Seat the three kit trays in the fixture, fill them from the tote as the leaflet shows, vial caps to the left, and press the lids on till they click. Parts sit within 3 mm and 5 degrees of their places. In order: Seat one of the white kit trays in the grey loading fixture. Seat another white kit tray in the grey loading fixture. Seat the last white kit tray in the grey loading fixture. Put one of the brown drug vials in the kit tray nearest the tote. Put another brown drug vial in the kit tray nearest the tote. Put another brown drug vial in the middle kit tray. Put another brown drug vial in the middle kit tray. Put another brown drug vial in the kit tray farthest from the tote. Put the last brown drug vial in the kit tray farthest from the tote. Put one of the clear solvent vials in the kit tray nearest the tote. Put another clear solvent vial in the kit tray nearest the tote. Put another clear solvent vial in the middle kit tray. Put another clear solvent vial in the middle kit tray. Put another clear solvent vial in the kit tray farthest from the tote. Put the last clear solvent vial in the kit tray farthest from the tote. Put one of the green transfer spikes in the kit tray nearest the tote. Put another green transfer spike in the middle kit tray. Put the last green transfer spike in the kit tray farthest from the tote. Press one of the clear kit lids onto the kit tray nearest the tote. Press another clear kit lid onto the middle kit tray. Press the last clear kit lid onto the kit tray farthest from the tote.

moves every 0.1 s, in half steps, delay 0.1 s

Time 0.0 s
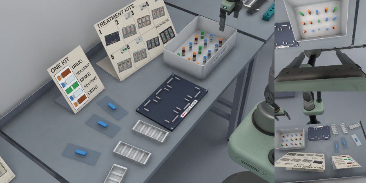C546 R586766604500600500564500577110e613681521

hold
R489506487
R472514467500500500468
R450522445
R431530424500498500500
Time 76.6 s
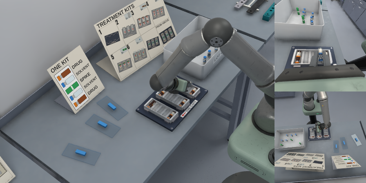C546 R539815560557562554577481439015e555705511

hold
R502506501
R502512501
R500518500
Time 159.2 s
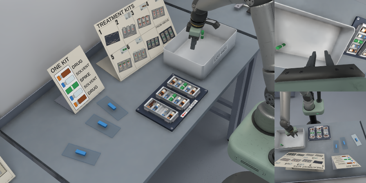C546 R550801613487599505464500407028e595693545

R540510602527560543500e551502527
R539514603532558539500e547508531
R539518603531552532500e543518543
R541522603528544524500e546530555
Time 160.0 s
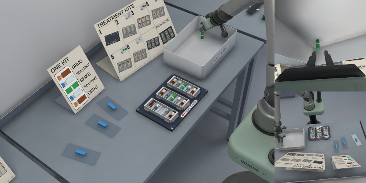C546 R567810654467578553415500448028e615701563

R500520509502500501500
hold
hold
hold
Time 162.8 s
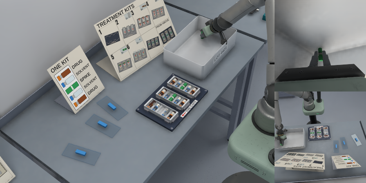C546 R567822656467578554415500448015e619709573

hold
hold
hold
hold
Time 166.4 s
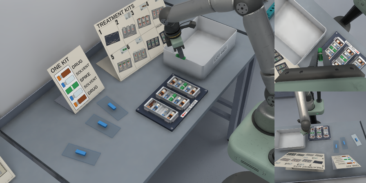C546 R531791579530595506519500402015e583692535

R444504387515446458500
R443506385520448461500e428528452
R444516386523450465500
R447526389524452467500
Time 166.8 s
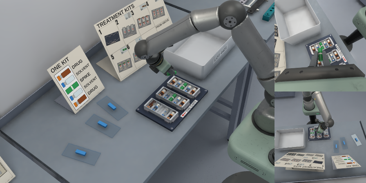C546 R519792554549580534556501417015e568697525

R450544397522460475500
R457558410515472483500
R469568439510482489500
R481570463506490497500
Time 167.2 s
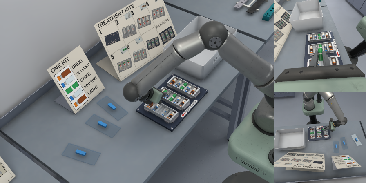C546 R508803533550565558576500435015e552708512

R493558483503496499500e471536496
R498542495
R500524500
hold
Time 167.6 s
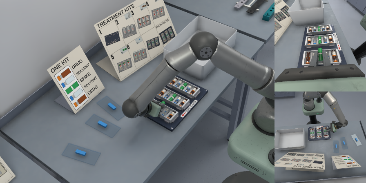C546 R507814530549562561578500438015e544717509

hold
hold
hold
hold
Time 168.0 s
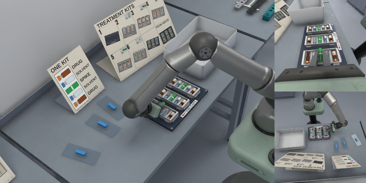C546 R507815529548563561578500438015e544717509

hold
R500504500
R501510498
R501516498
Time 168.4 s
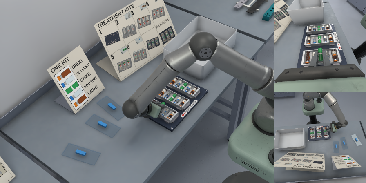C546 R507815529548563561578500438015e544717509

R500518500
R499514502
R500510500500500500510
hold
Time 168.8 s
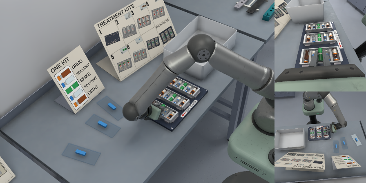C546 R507819529549563561578500438015e542719509

R500502500
hold
hold
hold
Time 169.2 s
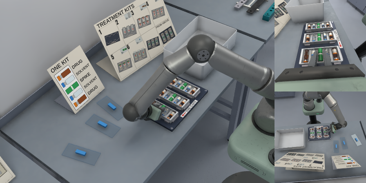C546 R507819529549563561578500438025e542720509

hold
hold
hold
hold
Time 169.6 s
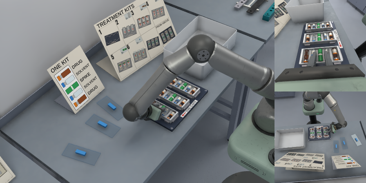C546 R507819529549563561578500438025e542720509

hold
hold
hold
hold
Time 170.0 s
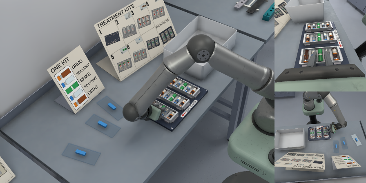C546 R507819529549563561578500438025e542720509

hold
hold
hold
hold
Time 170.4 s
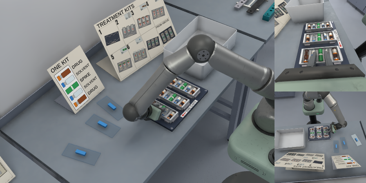C546 R507819529549563561578500438025e542720509

hold
hold
hold
hold
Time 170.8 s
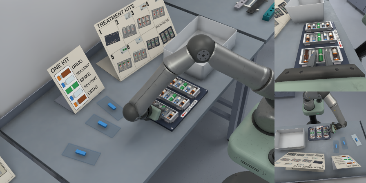C546 R507819529549563561578500438025e542720509

hold
hold
hold
hold
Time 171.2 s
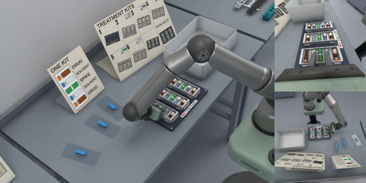C546 R507819529549563561578500438025e542720509

hold
hold
hold
hold
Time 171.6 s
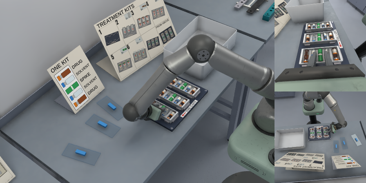C546 R507819529549563561578500438025e542720509

hold
hold
hold
hold
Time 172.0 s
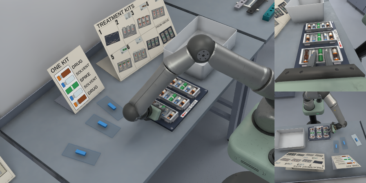C546 R507819529549563561578500438025e542720509

hold
hold
hold
hold
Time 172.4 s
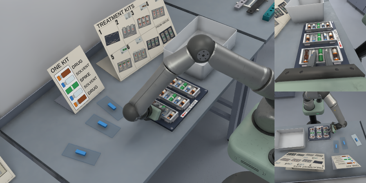C546 R507819529549563561578500438025e542720509

hold
hold
hold
hold
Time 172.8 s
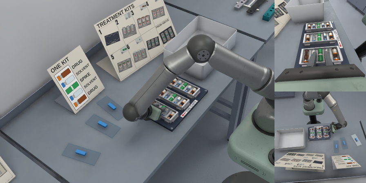C546 R507819529549563561578500438025e542720509

hold
hold
hold
hold
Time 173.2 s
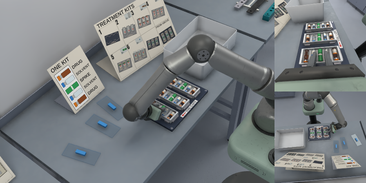C546 R507819529549563561578500438025e542720509

hold
hold
hold
hold
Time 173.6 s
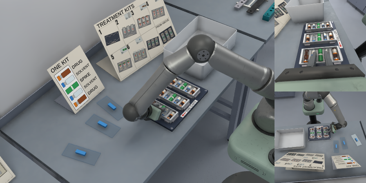C546 R507819529549563561578500438025e542720509

hold
hold
hold
hold
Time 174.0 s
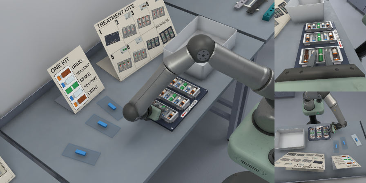C546 R507819529549563561578500438025e542720509

hold
hold
hold
hold
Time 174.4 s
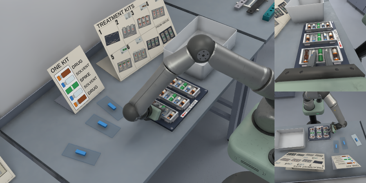C546 R507819529549563561578500438025e542720509

hold
hold
hold
hold
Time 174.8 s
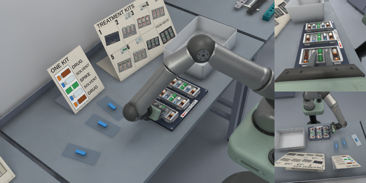C546 R507819529549563561578500438025e542720509

hold
hold
hold
hold
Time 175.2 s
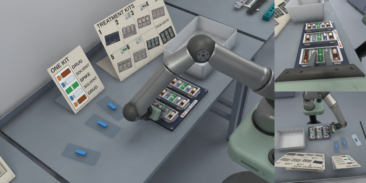C546 R507819529549563561578500438025e542720509

hold
hold
hold
hold
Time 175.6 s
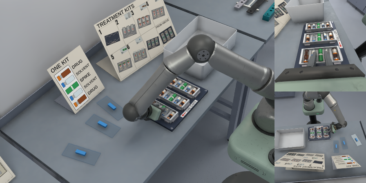C546 R507819529549563561578500438025e542720509

hold
hold
hold
hold
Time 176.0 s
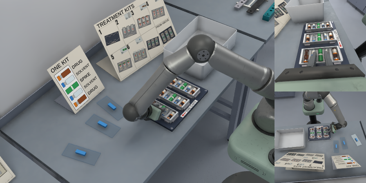C546 R507819529549563561578500438025e542720509

hold
hold
hold
hold
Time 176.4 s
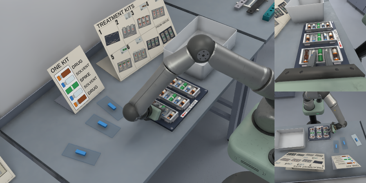C546 R507819529549563561578500438025e542720509

hold
hold
hold
hold
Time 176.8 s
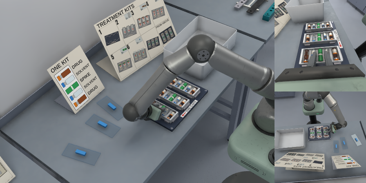C546 R507819529549563561578500438025e542720509

hold
hold
hold
hold
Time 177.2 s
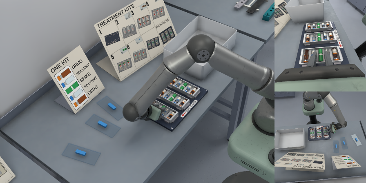C546 R507819529549563561578500438025e542720509

hold
hold
hold
hold
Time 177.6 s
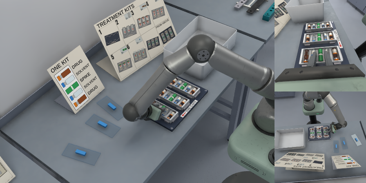C546 R507819529549563561578500438025e542720509

hold
hold
hold
hold
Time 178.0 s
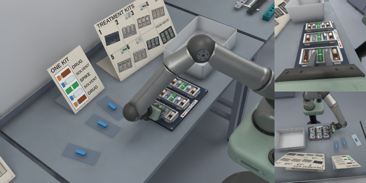C546 R507819529549563561578500438025e542720509

hold
hold
hold
hold
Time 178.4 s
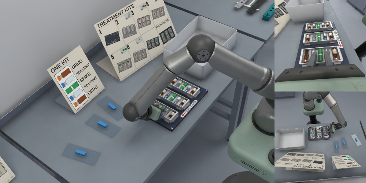C546 R507819529549563561578500438025e542720509

hold
hold
hold
hold
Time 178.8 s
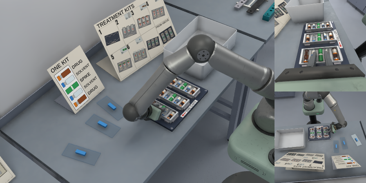C546 R507819529549563561578500438025e542720509

hold
hold
hold
hold
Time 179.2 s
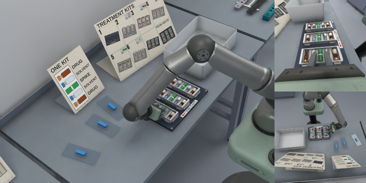C546 R507819529549563561578500438025e542720509

hold
hold
hold
hold
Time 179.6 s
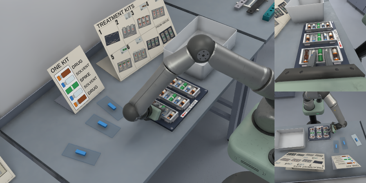C546 R507819529549563561578500438025e542720509

hold
hold
hold
hold
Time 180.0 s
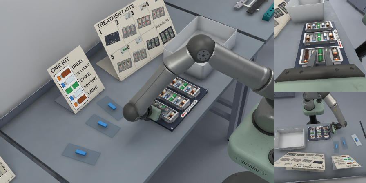C546 R507819529549563561578500438025e542720509

hold
hold
hold
hold
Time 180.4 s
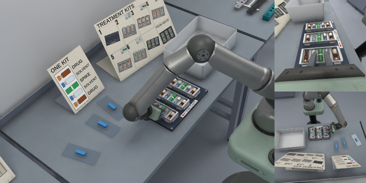C546 R507819529549563561578500438025e542720509

hold
hold
hold
hold
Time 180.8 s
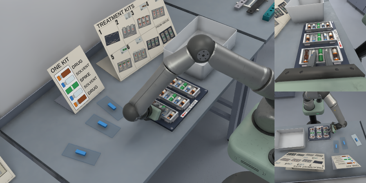C546 R507819529549563561578500438025e542720509

hold
hold
hold
hold
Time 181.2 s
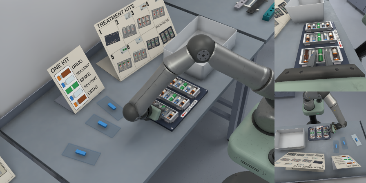C546 R507819529549563561578500438025e542720509

R490482502499498502500
R476464503496494503511
R452468509487478507500
R432484514477458513500
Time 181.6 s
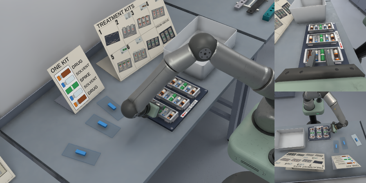C546 R503814530545565561581500441036e543718509

R430492513472448515500
R438494511469444513500
R440498512465444511500e536468548
R440500512464444508500e530480559
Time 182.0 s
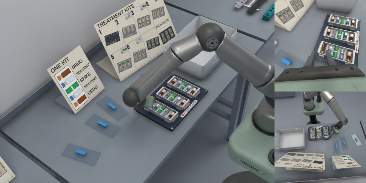C546 R488813533514581557597499477036e549711513

R442502513465444502500
R441500510464442499500
R441502510464444495500
R442502513464444491500
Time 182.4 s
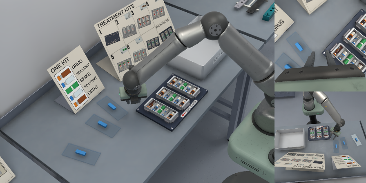C546 R475812535494594534598499520036e554709527

R440504512466444487500
R440504512469446486500
R434508511473452486500e455596547
R433512512480460487500
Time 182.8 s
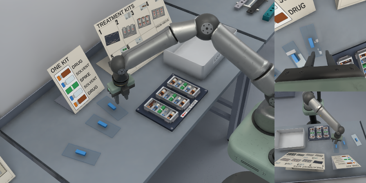C546 R462813537495600508582499557036e551721541

R447518511488476492500
R465520507496490495500
R483512502
hold
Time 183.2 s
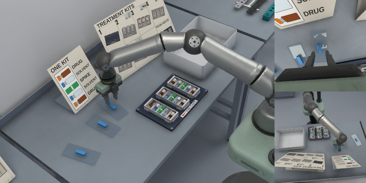C546 R452817540501600499572500569036e541739542

hold
hold
hold
hold
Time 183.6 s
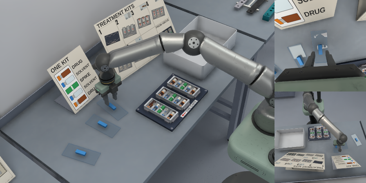C546 R452817539500600500572500569036e540740542

hold
R500516500
R500530500
R500538500500502500500
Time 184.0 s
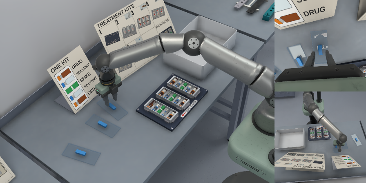C546 R452819539500600500572500569036e540740542

R500534500
R500526500
R500516500
R500508500
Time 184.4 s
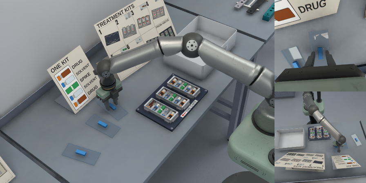C546 R452825539500600500573500569036e539743542

hold
hold
R500500500500500500464
hold
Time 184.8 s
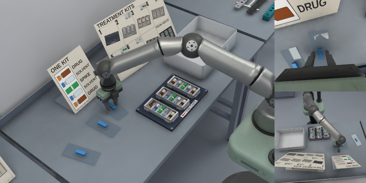C546 R452826539500600500573500569036e539744542

hold
hold
hold
hold
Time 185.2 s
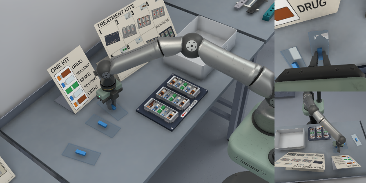C546 R452826539500600500573500569015e539744542

hold
hold
hold
hold
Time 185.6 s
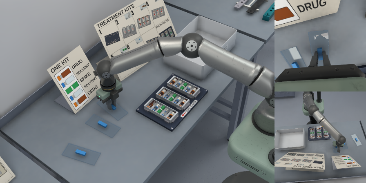C546 R452826539500600500573500569015e539744542

hold
hold
hold
hold
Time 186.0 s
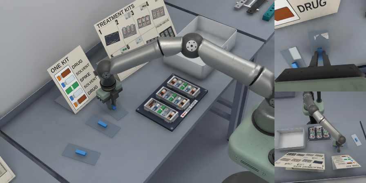C546 R452826539500600500573500569015e539744542

hold
hold
hold
R512476504
